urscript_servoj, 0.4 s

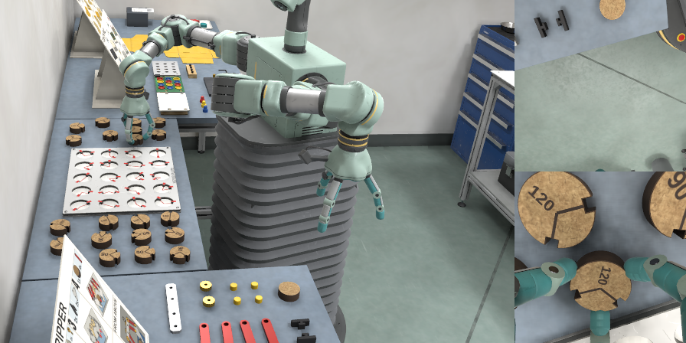R joints 87 73 -102 121 -126 93 90, 379 -375 23, 0 0 -100, -35 94 0, 45, tips 0 -30 146, 26 15 146, -27 15 146. L joints 107 16 69 111 -69 -122 0, 209 569 261, 0 0 -100, 0 -100 0, 142, tips 0 82 147, 71 -41 147, -71 -41 147. Torso joints 332. Base. Camera 903 1466 932, -42 -78 -47, -90 44 8
servoj([1.5195, 1.2773, -1.7754, 2.1055, -2.2020, 1.6241, 1.5745]) # right
rq_move(175) # right
set_thumb([0.000, -0.030, 0.146]) # right
set_index([0.026, 0.015, 0.146]) # right
set_middle([-0.027, 0.015, 0.146]) # right
servoj([1.8723, 0.2833, 1.2116, 1.9297, -1.2105, -2.1216, 0.0076]) # left
rq_move(0) # left
set_thumb([0.000, 0.082, 0.147]) # left
set_index([0.071, -0.041, 0.147]) # left
set_middle([-0.071, -0.041, 0.147]) # left
set_torso([0.332])
set_base([0.000, 0.000, 0.0000])

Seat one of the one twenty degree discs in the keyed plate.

servoj([1.5857, 1.2712, -1.7428, 2.1236, -2.1780, 1.7219, 1.5710]) # right
rq_move(200) # right
set_thumb([0.000, -0.017, 0.142]) # right
set_index([0.010, 0.006, 0.140]) # right
set_middle([-0.011, 0.007, 0.140]) # right
